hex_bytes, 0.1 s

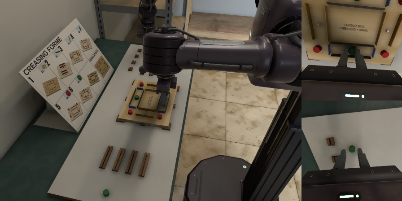R -15 682 1140, 0 100 0, 97 0 -22, 30. L 53 685 747, 0 100 0, 22 0 98, 18. Base. Camera 733, 0 68 73, 100 0 0

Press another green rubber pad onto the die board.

800800800800800800BA6800800800800800800D98800800800
